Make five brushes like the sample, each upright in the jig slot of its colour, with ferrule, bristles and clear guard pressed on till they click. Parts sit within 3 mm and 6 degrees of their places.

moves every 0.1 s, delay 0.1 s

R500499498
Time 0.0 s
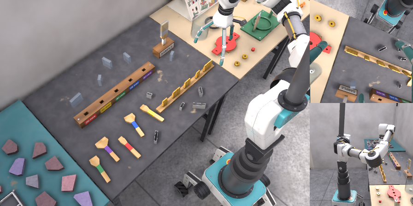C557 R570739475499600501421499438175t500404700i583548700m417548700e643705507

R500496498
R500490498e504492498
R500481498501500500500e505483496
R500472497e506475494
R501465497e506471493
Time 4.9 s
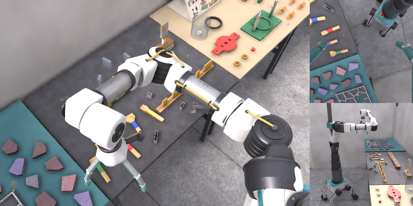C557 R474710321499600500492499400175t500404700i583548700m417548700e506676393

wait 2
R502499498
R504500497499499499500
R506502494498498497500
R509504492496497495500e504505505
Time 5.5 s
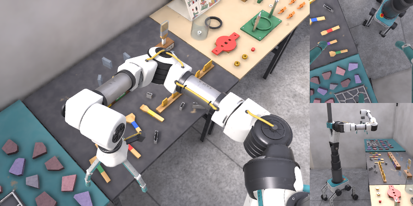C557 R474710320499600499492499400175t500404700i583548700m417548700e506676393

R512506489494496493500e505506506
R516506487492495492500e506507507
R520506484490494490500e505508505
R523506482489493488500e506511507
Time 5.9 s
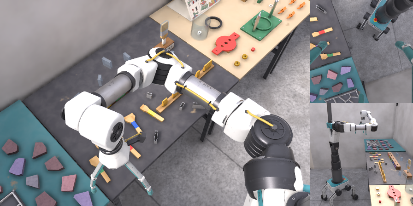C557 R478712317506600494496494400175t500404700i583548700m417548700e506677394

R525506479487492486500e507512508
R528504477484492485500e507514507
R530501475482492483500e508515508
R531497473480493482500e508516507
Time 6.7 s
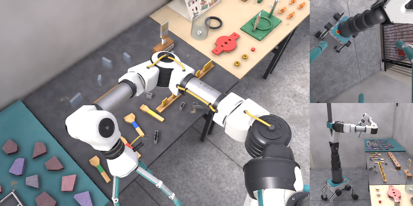C557 R499712299545579459502454411175t500404700i583548700m417548700e510685397

R518472472471503475500e514521510
R509467474470506474500e516520511
R499464476469509473500e517522511
R487463480469513471500e518522511
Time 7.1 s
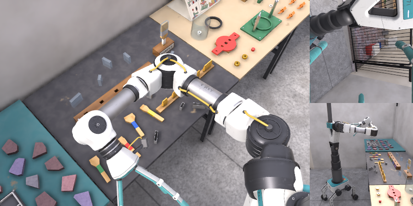C557 R506701289562547437482430431175t500404700i583548700m417548700e513691400

R474464484469517470500e519524510
R460469490471521469500e521522511
R446476496473524468500e522521511
R432488503476528466500e523521511
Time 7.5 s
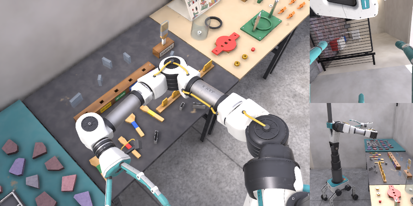C557 R497687283556501417447424463175t500404700i583548700m417548700e519698403

R421503510479531465500e524521511
R412521518483534463500e525520511
R406542526487537463500e526518511
R403564533493541464500e526516511
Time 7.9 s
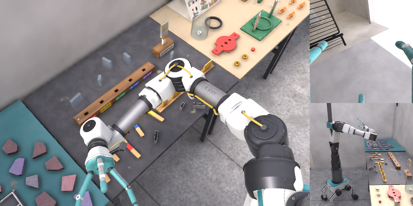C557 R468686285519465408415447503175t500404700i583548700m417548700e525704406

R403588539501544468500e525514510
R408607543512546474500e521510509
R420613543524544483500e516506507
R436606538535537492500e510502505
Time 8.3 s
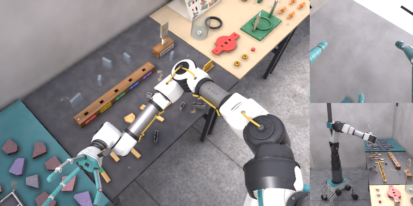C557 R433714298462470412414476545175t500404700i583548700m417548700e532709409

R451591532543528500500e505499503
R463575527547519505500e499496501
R472563524549511508500e496494500
R480553522550503509500
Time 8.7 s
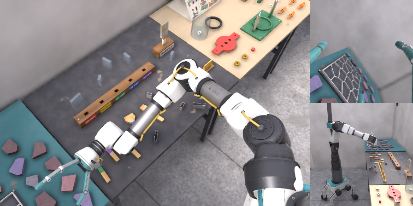C557 R414747310436507424431452554175t500404700i583548700m417548700e534710410

R486545522551497509500e492492498
R491539522550493509500e492492498
R497534522548488508500e491492498
R501529521547484507500e490489498
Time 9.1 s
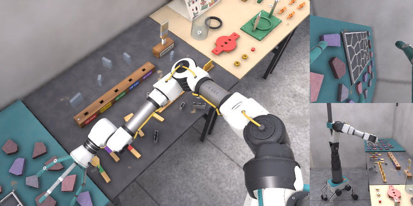C557 R409764319435540435437424517175t500404700i583548700m417548700e532708409

R504523521545480506500e489489497
R508520521543477505500e488490496
R510513521540474504500t500497499e489490496
R512512522538472503500t500492497e489491496
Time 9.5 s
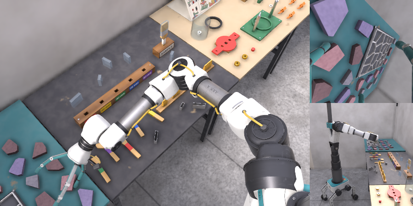C557 R410772327444564448446423465174t500412702i583548700m417548700e528705408

R513509523536471502500t500487496e490491496
R514505523534470501500t500485495e490492496
R515501522531469500500t500485495e491492496
R516496521528468500500e491492496
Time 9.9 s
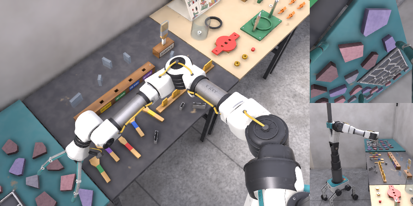C557 R414775334455580459463442427175t500406700i583548700m417548700e525701407

R516490520525468499500t500502501e492491497
R518489520523469497500t500506502e492491497
R518488519521470496500t500506502e491491496
R518488518520471495500e492492496
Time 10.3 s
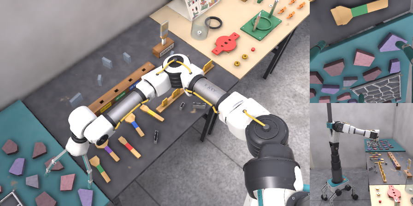C557 R420774343470591473498471404175t500402699i583548700m417548700e522699406

R517487517518472495500e492492496
R517486516516474494500e493493496
R517487516514475493500e493493496
R516486515512477493500e495494497
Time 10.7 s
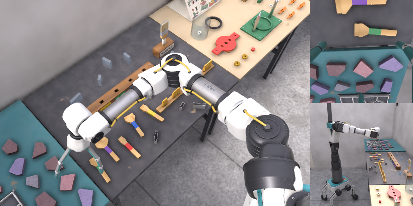C557 R426771349480597483524487404175t500403699i583548700m417548700e520696405

R515487514510479494500e494494497
R514488512509481494500e496495498
R513488510508483494500e497496498
R511489509507485495500
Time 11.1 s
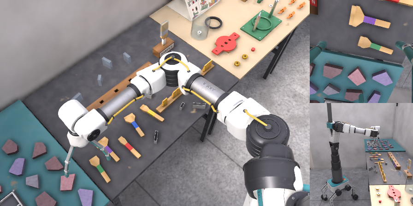C557 R431767355492599492549497413175t500403699i583548700m417548700e519694404

R510490507506488495500
R508492506504490496500
R507493504503492497500
R505495503502494498500
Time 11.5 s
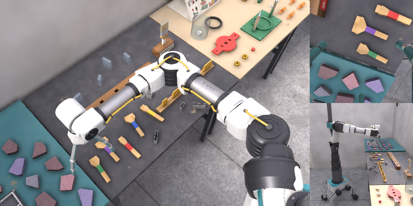C557 R434765358497600497559499420175t500403699i583548700m417548700e517692403

hold
hold
R501498499
R501498499
hold
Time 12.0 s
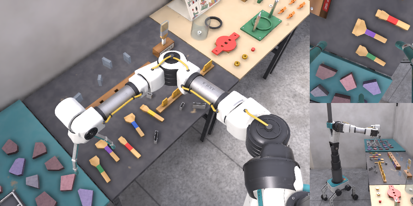C557 R435764359499600498564499423175t500403699i583548700m417548700e517692403

hold
hold
hold
R502498498
R502497498
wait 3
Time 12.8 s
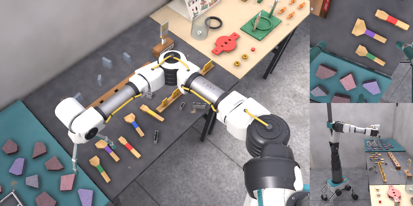C557 R436763358499600498563499423175t500403699i583548700m417548700e517692403

R501506498t500502500i499500500m501500500
R501514498t500508500i494497500m506497500
R501521499t500513500i490494500m510494500
R501523499t500512500i490494500m510494500
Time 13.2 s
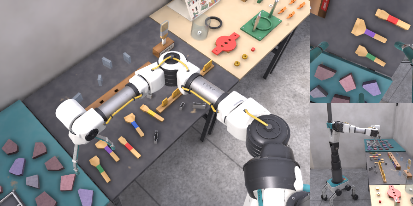C557 R436766358499600498563499423170t500409699i579546700m421546700e517692403

R502526499501500500500t500512500i491494500m509494500
R502527499t500512500i490494500m510494500
R502526498t500512500i491495500m509495500
R501524499t500512500i490495500m510495500
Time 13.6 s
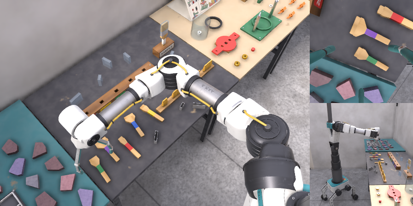C557 R436775358499600499563500423137t500426699i566538700m434538700e517696402

R501521499500500500500t500512500i490495500m510495500
R501519499t500512500i490494500m510494500
R501513499t500512500i490494500m510494500
Rt500512500i490494500m510494500
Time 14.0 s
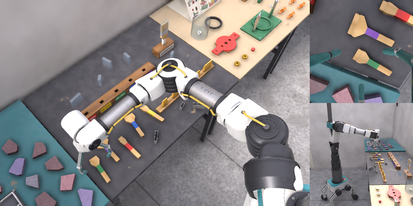C557 R436782358500600499563499423108t500442699i553531700m447531700e517699401

R501502499t500512500i490494500m510494500
Rt500512500i490494500m510494500
Rt500512500i490494500m510494500
Rt500511500i490494500m510494500
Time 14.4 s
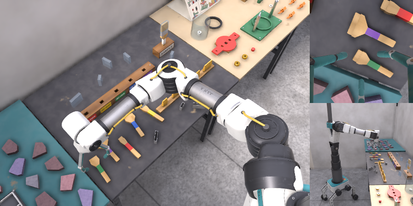C557 R436783358500600499563500423078t500458699i541524700m459524700e517700401

Rt500505500i490494500m510494500
Rt500504500i495497500m505497500
Ri496497500m504497500
R501502500t500506499i495497499m505497499
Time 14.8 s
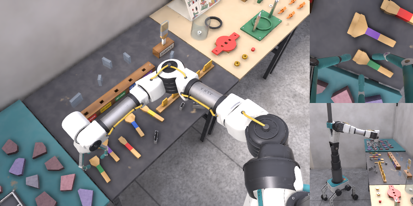C557 R436783358500600499563500423057t500466699i531518700m469518700e517700401

R501510500500501500500t500503500i496498500m504498500
R501518501500502500500t500503500i496498499m504498499
R502522500t500500501i499500500m501500500
R501520500i499500500m501500500
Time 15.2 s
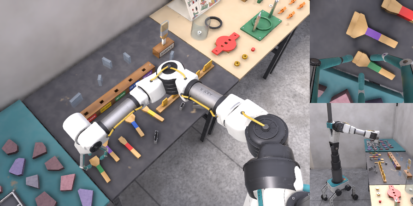C557 R436787359500600499562499422047t500470699i526515699m474515699e518702401

R501516499
R501511500
R501506500
hold
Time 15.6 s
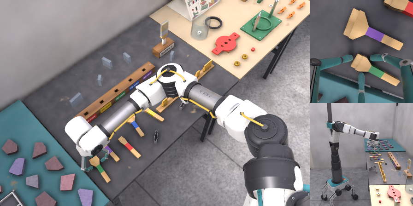C557 R436793359500600499562499422047t500470700i526515699m474515699e518704400

hold
Rt500505500i497498500m503498500
Rt500506500i496497500m504497500
hold
Rt500506500i496498500m504498500
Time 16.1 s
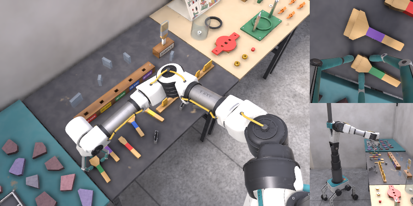C557 R436793359499600499562500422043t500472700i524514699m476514699e518705400

Rt500506499i496498500m504498500
Rt500501499i500500501m500500501
Rt500504498i495496498m505496498
Rt500509497i489493496m511494496
Rt500512497i485491495m515492495
Ri486492496
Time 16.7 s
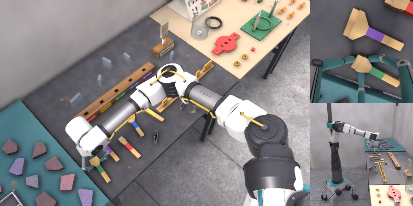C557 R436793359500600499562499422035t500477699i521512699m479512699e518705400

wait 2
R501491498
R501483499501500501500
R502470503503500503500
R506461511507500506500
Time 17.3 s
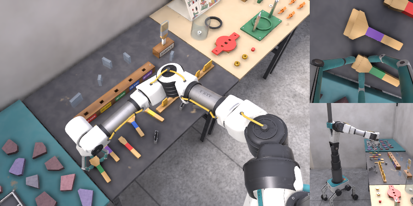C557 R436792359499600499562500422034t500478699i521512699m479513699e518704400

R510457526514499512500
R515458542520498517500
R518464553524498521500
R519469558526498523500e547488531
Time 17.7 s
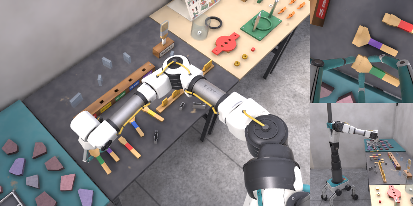C557 R438779367488599512562517423034t500478699i521512699m479513699e524699407

R521474560527498523500
R520476560527497524500
R521478561528497524500
R520480563528497524500
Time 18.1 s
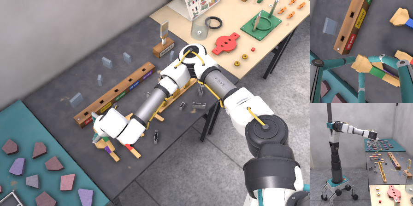C557 R442769389463585538554553435034t500478699i521512699m479513699e540696417

R519481564528497524500
R517481565528497524500
R517481565528497525500i485492495m513491496
R516481565528497525500
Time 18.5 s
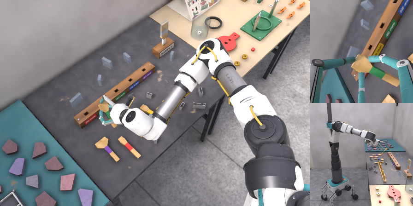C557 R446762408444561557540579454034t500478699i521512699m479513699e556695422

R517482564527497524500
R516485561526497522500
R514495551521497518500
R511504539516497514500
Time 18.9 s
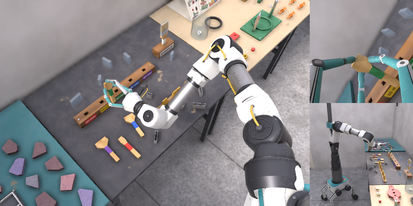C557 R451754431431524569516597482034t500478699i520513699m479512699e567695425

R507507522510498508500
R504504510505499504500
hold
Rt500510498m515492496
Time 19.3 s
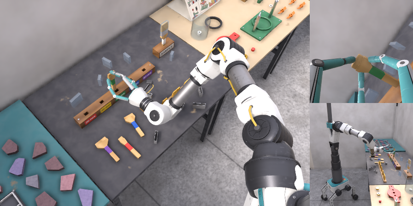C557 R454754444427501569502600500034t500478699i520513699m479512699e568696424

hold
hold
R505499498501501499500
R509499497502501498500
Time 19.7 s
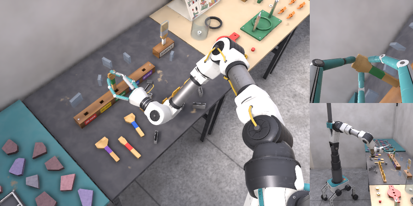C557 R454754444427501569501600500034t500478699i520513699m479512699e568697424

R509500498i486491495
hold
R502500499e497499500
R500501499
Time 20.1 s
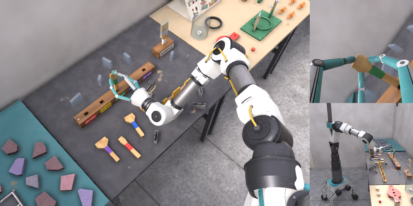C557 R456754444428501569503600502034t500478699i520512699m479512699e569696424

R500503499
R501505499
R501509499
R501513499
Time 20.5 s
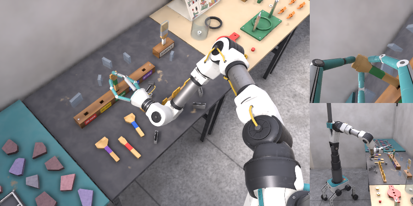C557 R456756444428501569503600502034t500478699i520512699m479512699e568696424

R501516498
R501518498i487491495m515493495
R501517499
R501516499
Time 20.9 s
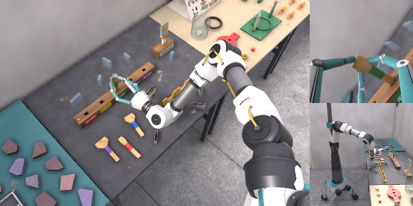C557 R456760444428501569503600502034t500477699i520513699m479512699e565699423

R502513499
R502508499
R502504500
hold
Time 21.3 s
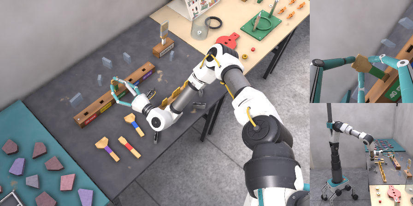C557 R456766444428500569503600502034t500477699i520512699m479512699e564702423

hold
R501499499
Rm516494495
hold
Rt500505499i494495498m508497498
R501498499t500501500i499500500m500499500
R505496491498500498500t500499500i501501500m499500500
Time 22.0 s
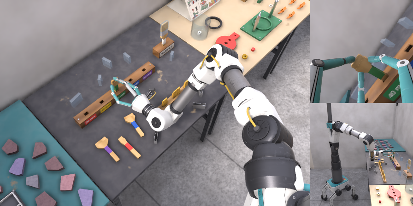C557 R456767444428501569503600502035t500477700i521512699m479512699e563702422

R512495477496500496500t500499500i501501500m499501500
R516494463490501490500t500498500i502501500m499501500
R515495455483501483500t500496500i502501500m498502500
R510497452477501477500
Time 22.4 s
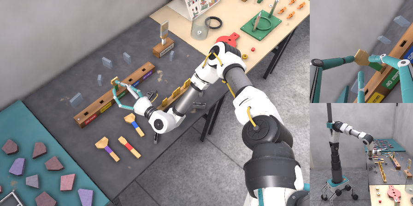C557 R460766437429510569510599495039t500474700i522514699m477512699e566700423

R506498451473500474500i502500500
R503500450472500473500
R501501449471500473500
R500502450471500472500
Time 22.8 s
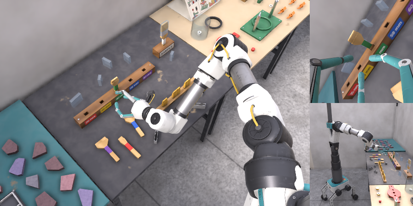C557 R462769422438549561537587467044t500472700i524514699m476514699e570693425

R499503451471500472500e484488500
R499504452471500472500
R498504453471500472500
R499506454471500471500
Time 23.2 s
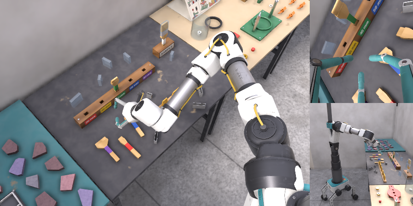C557 R462772407456578543557562446044t500471700i525514699m475514699e565690425

R499509454471500471500
R499515458472500473500
R499523465475500477500
R500523475482500483500
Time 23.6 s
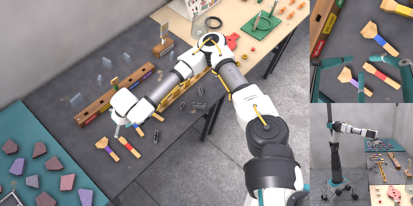C557 R463778390488599512571517432044t500471700i525514699m475514699e554689423

R501516485489500490500
hold
hold
hold
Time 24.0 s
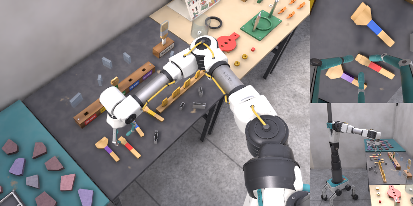C557 R464784384499600499572500431044t500471700i525514699m475514699e547691420

hold
R500508499501501500500t500503500i498499501m502499500
R499517498t500504499i497499500m504498499
R499522498t500508498i491495498m509495498
R499520498500501500500t500502500i498499500m501499500
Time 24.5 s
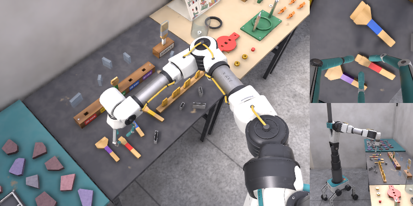C557 R464786384500600499572500430040t500474700i523513700m477513699e546692420

R501515499t500498501i501501501m498501501
R501511499
Ri502501500
R501503499
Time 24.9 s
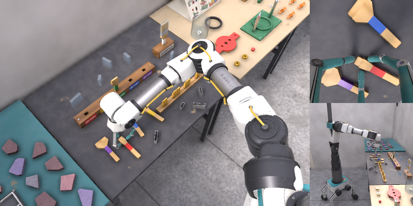C557 R463792384500600499571499430037t500475700i521512700m478512699e545694419

hold
Rt500503500i497499500m502499500
Rt500506500i496498500m504498500
hold
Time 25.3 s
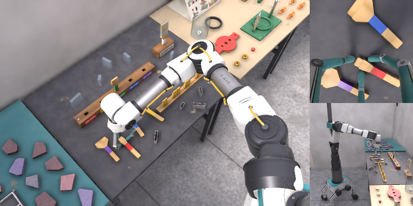C557 R463793384500600499571500430037t500475700i522512699m478512699e545695419

Rt500506500i496497500m504498500
Rt500506500i496497500m504498500
Rt500502500m504498500
Rt500502499i496498499m504498499
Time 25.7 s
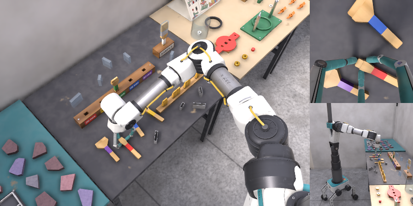C557 R463793384500600499571500430026t500483700i517510700m482510700e545695419

Rt500505498i490496497m510495497
Rt500508497i489495496m511494496
R501495500
R501488499
R499476500502500503500
R496463501506500506500m511495497e508486505
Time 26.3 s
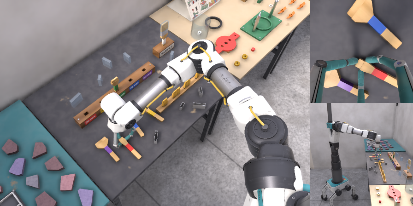C557 R464793384500600499571499430023t500484699i516509699m483509699e545694419

R491457505512500512500t500505499
R485456508519500518500
R480461511524500523500
R476465513527500526500
